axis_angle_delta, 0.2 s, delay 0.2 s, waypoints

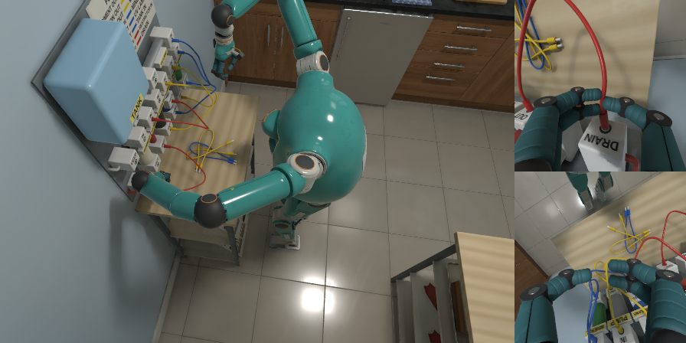R 350 -151 1203, 1 5 -100, 42 91 5, 20, tips 0 -19 130, 12 18 131, -12 18 131. L 544 246 963, 6 -37 -93, 18 92 -35, 0, tips 0 11 130, 12 -6 132, -12 -6 131. Base. Camera 95 749 2109, 7 -48 -88, -99 -15 0

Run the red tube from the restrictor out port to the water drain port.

right position: 0.1 0.0 0.0; rotation: 0.08 -0.22 0.97 0.6; thumb: 0.0 0.0 0.0; index: 0.0 0.0 0.0; middle: 0.0 0.0 0.0
left position: 0.8 0.0 0.1; rotation: -0.05 -0.98 -0.17 0.2; thumb: 0.0 -0.6 -0.4; index: 0.0 0.6 -0.4; middle: 0.0 0.6 -0.3
base: 0.0 0.0 0.0
